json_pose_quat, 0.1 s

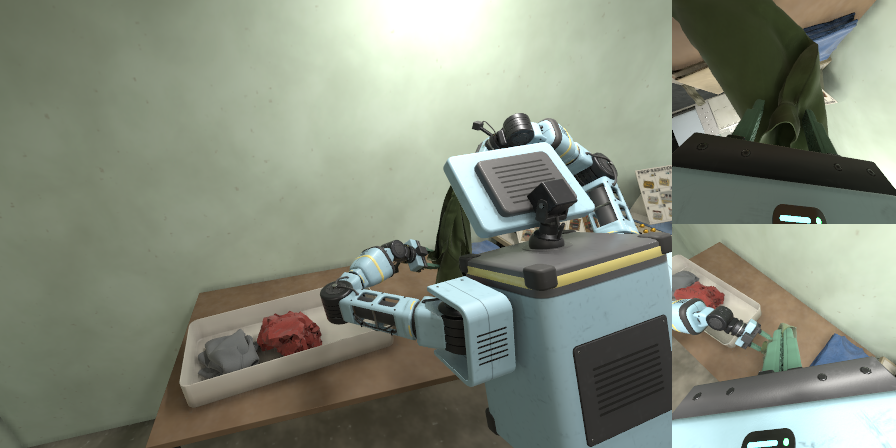R 472 -51 597, 66 36 -66, 65 -72 26, 2. L 516 21 255, 15 -88 -45, 83 -14 54, 54. Base. Camera -428 635 906, 89 -23 -40, -29 -95 -9
{"right": {"position": [0.472, -0.051, 0.597], "rotation": [0.029, -0.830, -0.375, -0.412], "gripper": 0.002}, "left": {"position": [0.516, 0.021, 0.255], "rotation": [0.486, 0.730, 0.440, -0.194], "gripper": 0.054}, "base": [0.000, 0.000, 0.000]}

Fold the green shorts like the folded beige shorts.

{"right": {"position": [0.472, -0.051, 0.598], "rotation": [0.028, -0.830, -0.375, -0.413], "gripper": 0.000}, "left": {"position": [0.518, 0.021, 0.256], "gripper": 0.055}}
